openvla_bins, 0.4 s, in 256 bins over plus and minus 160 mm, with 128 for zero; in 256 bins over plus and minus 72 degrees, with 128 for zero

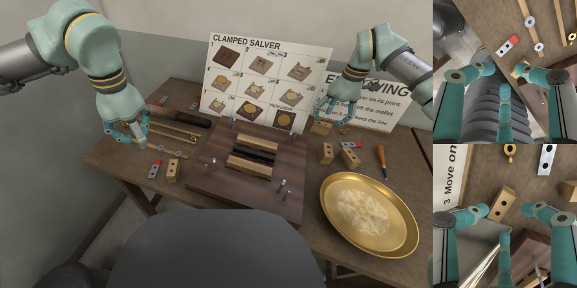R 394 -96 624, 0 66 75, -45 67 -58, 52, tips 0 -34 146, 30 17 146, -29 17 146. L -202 -15 457, 0 66 76, 35 -71 61, 33, tips 0 25 146, 21 -12 146, -21 -12 147. Base. Head 0 49. Camera 1289, 0 -66 -75

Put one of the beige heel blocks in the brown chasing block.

129 135 135 128 128 128 96 128 128 128 128 128 128 128 128 128 128 128 128 128 128 128 60 128 128 128 128 128 128 128 128 128 128 128 128 128 128
